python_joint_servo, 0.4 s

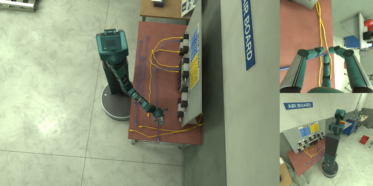R joints -33 12 84 30 -66 51, 512 310 105, 72 27 -64, 61 -69 39, 15, tips 0 -16 152, 14 8 152, -14 8 152. Torso joints 801. Base. Camera 805 -21 2122, -29 9 -95, 22 98 3
arm.servo_j([-0.571, 0.203, 1.472, 0.530, -1.152, 0.893])
arm.gripper.move(0.015)
arm.move_thumb(0.000, -0.016, 0.152)
arm.move_index(0.014, 0.008, 0.152)
arm.move_middle(-0.014, 0.008, 0.152)
torso.move(0.801)
base.move(0.000, 0.000, 0.000)

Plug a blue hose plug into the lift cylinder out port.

arm.servo_j([-0.587, 0.139, 1.538, 0.642, -1.295, 0.670])
arm.gripper.move(0.016)
